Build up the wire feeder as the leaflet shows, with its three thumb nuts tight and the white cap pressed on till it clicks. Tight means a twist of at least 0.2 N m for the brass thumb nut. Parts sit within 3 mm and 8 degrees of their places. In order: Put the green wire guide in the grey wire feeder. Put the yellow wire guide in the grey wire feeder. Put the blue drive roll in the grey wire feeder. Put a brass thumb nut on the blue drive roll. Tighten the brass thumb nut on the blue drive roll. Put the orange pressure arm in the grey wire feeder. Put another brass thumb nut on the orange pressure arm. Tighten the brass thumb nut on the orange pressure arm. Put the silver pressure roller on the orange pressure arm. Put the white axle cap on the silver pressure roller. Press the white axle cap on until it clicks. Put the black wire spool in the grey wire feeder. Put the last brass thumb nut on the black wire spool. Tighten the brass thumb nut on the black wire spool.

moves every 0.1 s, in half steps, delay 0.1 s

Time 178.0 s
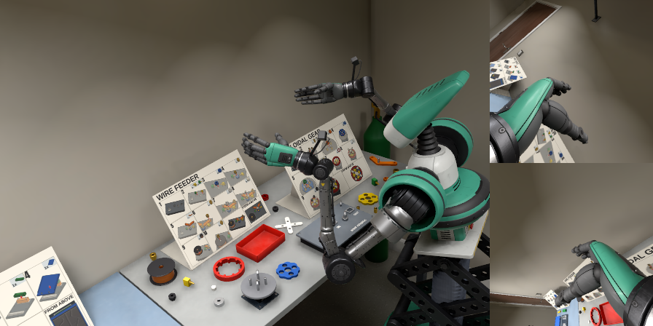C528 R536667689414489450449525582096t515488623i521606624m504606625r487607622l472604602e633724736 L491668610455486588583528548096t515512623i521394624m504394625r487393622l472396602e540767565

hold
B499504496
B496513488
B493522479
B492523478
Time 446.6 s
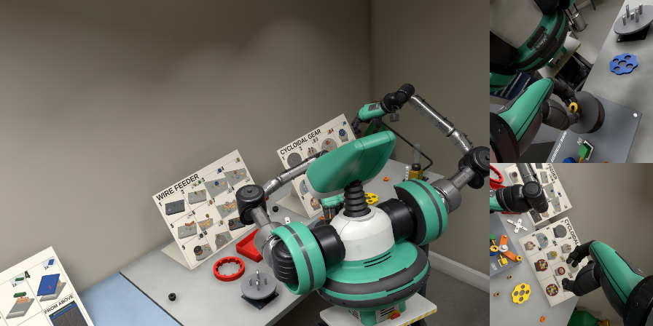C528 R586706671494595531406484531032t515523624i524570625m506570625r490540566l478539560e662714608 L540761618501600499472501596021t514472624i524435625m505436625r490457556l478458551e474718591

L494498499501378503500t500501500i500497500m500497500
L496498498500376500500m500499500e402488441
L498500499500376500500t501502500m500499500r500501501l500501501
L500500500500378500500i500499500r500503503l501502503e419464429
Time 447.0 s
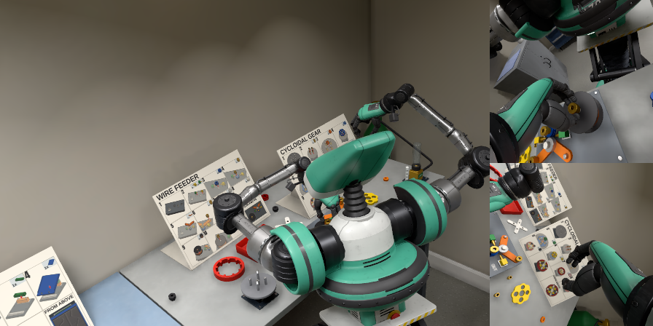C528 R585706671494595531406484531032t515523624i524570625m506570625r490540566l478539560e663714608 L540761618500600499408500540025t514473624i524433625m505433625r490458556l478459551e455716579

L498500499501380498500t501502500m501499500r500502506l501502505
L499498497501390498500e458436439
L500498496501404498500r500500503
L501498498503414499500m500499500r500500502l500500502
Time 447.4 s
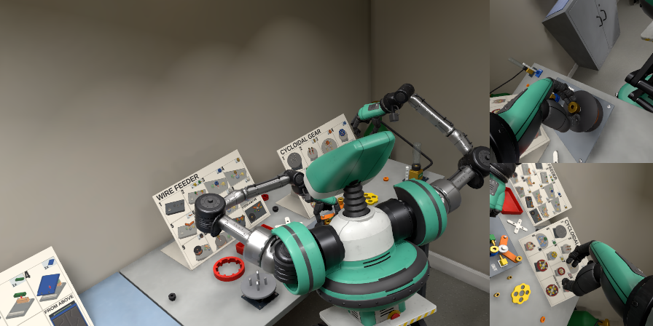C528 R585706671494595531406484531032t515523624i524570625m506570625r490540566l478539560e663714608 L539761618500600499407499464027t515475624i524432625m506432625r490460562l479461556e446704567

L501500498502418501500r500500502e515416474
L501500498500418500500r500500502l500500502
L502500496500418500500r500500502e524474510
L502500496500408500500r500500502l500500502e523512534
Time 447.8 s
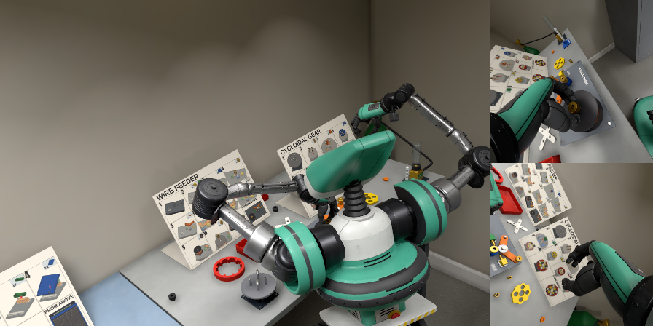C528 R585706671494595531406484531032t515523624i524570625m506570625r490540566l478539560e663714608 L540761617500600499443499418028t515475624i524432625m506432625r490460564l478461558e450691565

L500500500501394503500r500500502
L501498503501384503500
L504498502501378503500l501500500
L504498500501376503500t500496500i500504500m500504500e614474558
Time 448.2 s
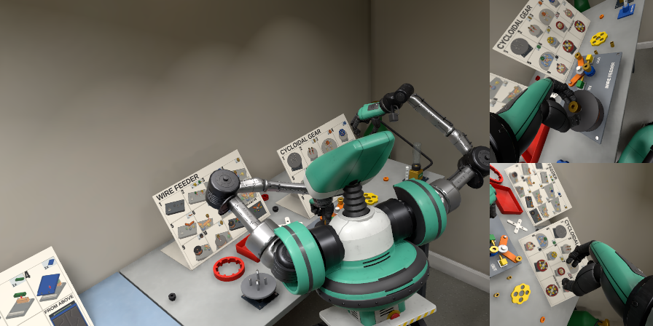C528 R585706671494595531406484531032t515523624i524570625m506570625r490540566l478539560e662714608 L540761618502600499521499402028t515475624i524432625m506431625r490460566l478461560e463689576

L500498500500378504500
L501498498500414504500i500504500m500504500
L501500498499460502500t500497500i500503500m500503500
Lt501492498i499505499m500504499r500500499
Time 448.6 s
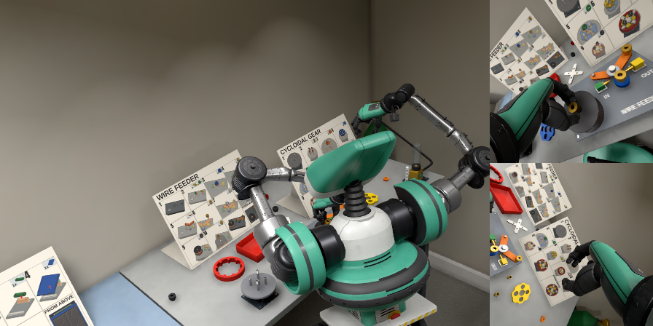C528 R586706671494595531406484531032t515523624i524570625m506570625r490540566l478539560e662714608 L540761618501600500573500432021t515471624i524436625m506435625r490460566l479461559e479687584

Lt502478492i498511496m500510495r500500497l500500498
L499500497t504469486i498515494m499514493
Li498516494r500500497l501500497
L498498499500514500500t503470487r500500497
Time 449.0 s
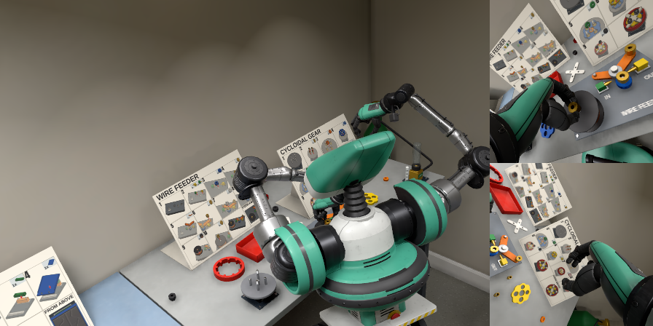C528 R585706671494595531406484531032t515523624i524570625m506570625r490540566l478539560e662714608 L540761618501600500573499432016t515468623i525437625m505437624r490460563l479461557e479687584

L498498499500558500500r500500497l501499498e452496479
L498498499500600500500t503472488m500512495r500500497l500500498
L498498499501620498500t503475489i497514495m501511495r500500497l500500498e393518450
L498498499501622498500t502478491i497512496m501510496l500500498
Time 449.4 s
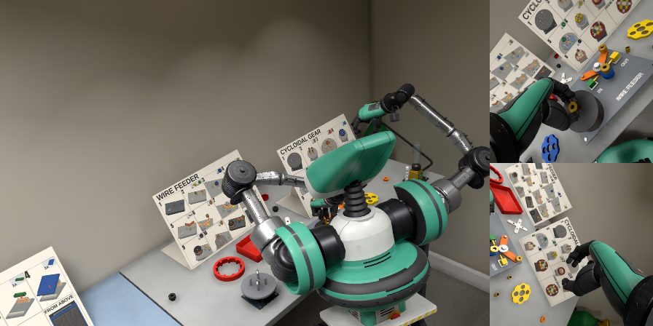C528 R585706671494595531406484531032t515523624i524570625m506570625r490540566l478539560e663714608 L540761618500600499523499403016t516468623i525437625m505437624r490460560l479461554e465689577

L498498499501618498500t501480493m500509497r500499498l500499498e400536440
L501500498501612498500t500481494i498511497m500508497r500499498l500499498e422534446
L501498498501602498500t500482494e442532458
L498498499501594498500t500483494i498510497m500507497r500499499l500499499
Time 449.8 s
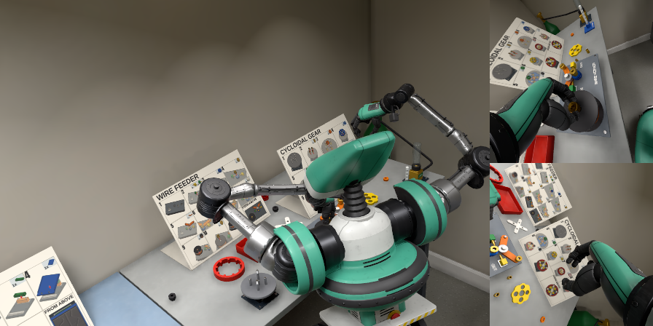C528 R585706671494595531406484531032t515523624i524570625m506570625r490540566l478539560e662714608 L540761618499600499446499416016t515468623i524437625m506437624r490459557l479459552e449696567

L498500499501588498500t501486495i498509497l500499499
L500500500499586497500r499499499e486546506
L500500500499584497500t501483494i498511496r499499499
L500500500501590498500t501480493i498513496m500510496r499498499
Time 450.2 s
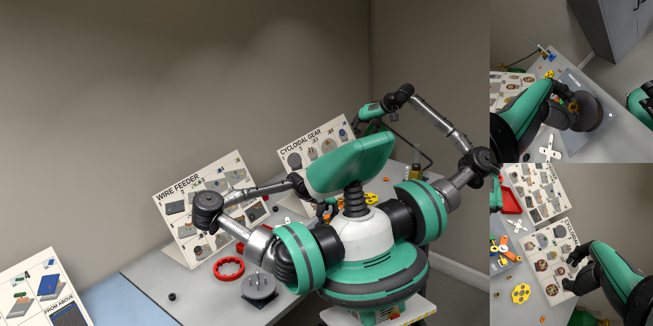C528 R585706671494595531406484531032t515523624i524570625m506570625r490540566l478539560e662714608 L540761618500600499407500464017t515468623i524437625m506437624r490458556l478458551e445706568

L500500500501602498500t502478492e528560547
L500500500500612500500t502475491i498515495m500513495
L501500498500618500500t502476491
L501500498500622500500t502477491m500512495e585526568
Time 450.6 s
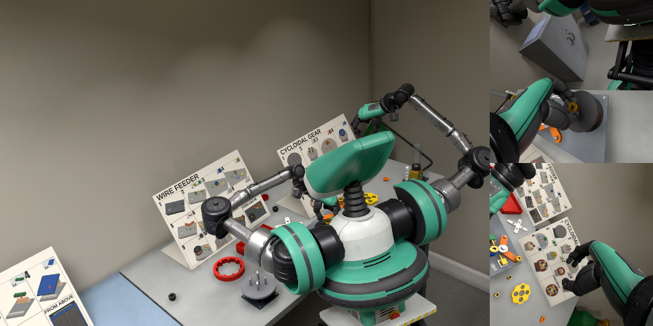C528 R585706671494595531406484531032t515523624i524570625m506570625r490540566l478539560e662714608 L540761618500600500408500540016t515468623i524437625m506437624r490457556l478458551e454717579

L501500498500624500500t502478492i498513496m499511496
L501500498502624501500t501486496i498508498m500507498e600498556
L501500498502622501500t500497499i499502499m500502499e597486543
L501500498501592503500t500501500i500499500m500499500e572480526
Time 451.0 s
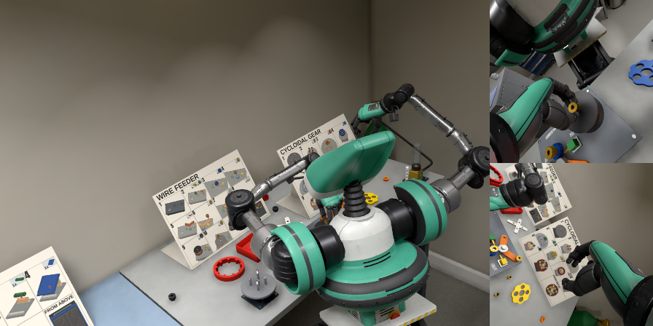C528 R585706671494595531406484531032t515523624i524570625m506570625r490540566l478539560e662714608 L540761618502600499473501596017t515470624i524438625m506437625r490457556l478458551e473718591

L499500497501506503500i500498500m500498500
L496500498501424503500t499500500i500498500m500497500e441494475
L494500499499384502500t499500499i500497500m500497500
L496500500499376502500t501501499i500497500e400490444
